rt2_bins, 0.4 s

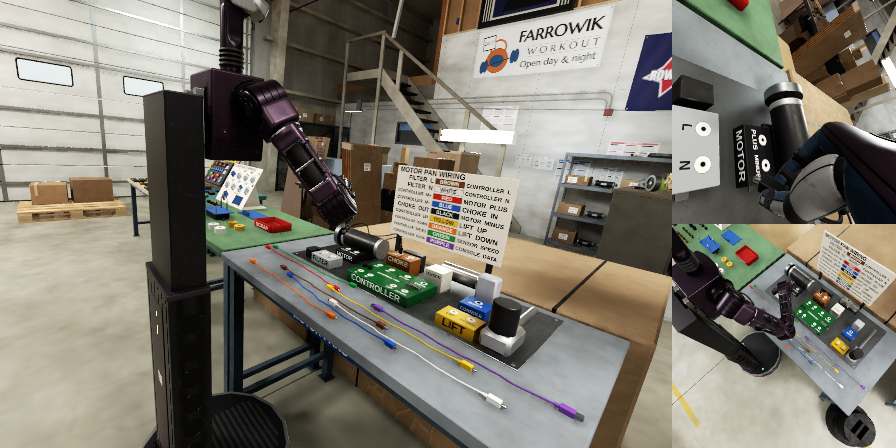R 461 -75 156, 18 -18 -97, 71 70 0, 2, tips 17 28 105, 13 48 106, 5 38 53, -8 36 47, -18 35 43. Base. Camera -332 -933 463, 64 73 -24, 77 -64 8

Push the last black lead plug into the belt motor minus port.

0 177 139 131 90 91 111 255 127 129 128 128 126 127 128 128 128 128 128 128 128 128 128 128 128 128
